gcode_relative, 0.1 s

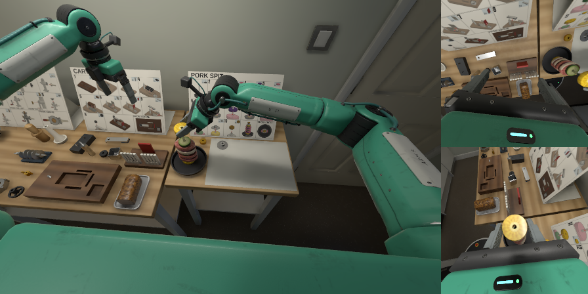R 523 173 218, -1 71 -71, 100 1 0, 54. L 600 403 283, 0 0 -100, -33 -94 0, 110. Base. Head 5 52. Camera 131 8 622, 62 5 -79, 8 -100 0

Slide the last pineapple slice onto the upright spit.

T1 G91 G1 X0.1 Y0.8 Z0.0 A0.0 B0.0 C0.0 S48.4
